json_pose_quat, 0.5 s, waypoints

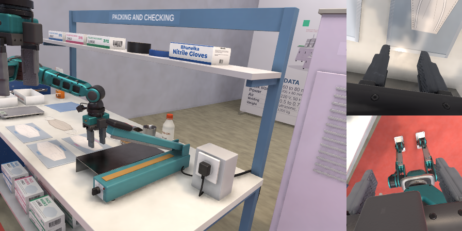R 346 26 378, 0 0 -100, 0 -100 0, 94. L 374 526 54, 3 4 -100, 65 76 5, 44. Camera 622 -464 482, 6 96 -27, 99 -3 10
{"right": {"position": [0.346, 0.026, 0.378], "rotation": [0.001, -1.000, 0.000, 0.000], "gripper": 0.094}, "left": {"position": [0.374, 0.526, 0.054], "rotation": [0.009, 0.346, 0.938, 0.023], "gripper": 0.044}}

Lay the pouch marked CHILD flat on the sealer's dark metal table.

{"right": {"position": [0.345, 0.026, 0.378]}, "left": {"position": [0.376, 0.524, 0.010], "rotation": [-0.002, 0.347, 0.938, 0.003], "gripper": 0.041}}
